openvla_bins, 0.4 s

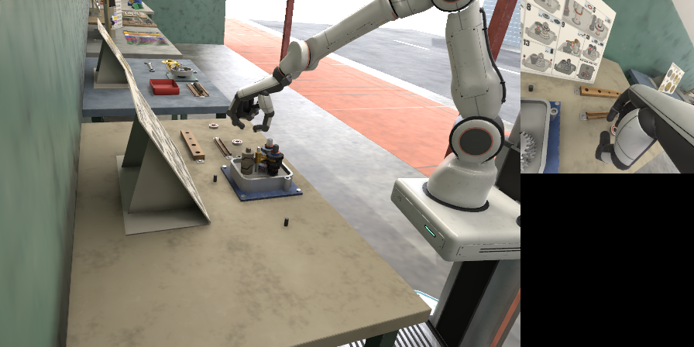R -37 -140 1265, -11 88 46, -95 -23 21, 12, tips 25 42 155, 25 91 157, 9 61 105, -14 57 94, -31 56 84. Base. Camera 534, 9 -89 -45

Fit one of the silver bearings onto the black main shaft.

108 125 176 120 173 151 22 128 128 128 128 128 128 128 128 128 128 128 128 128 128 128 128 128 128
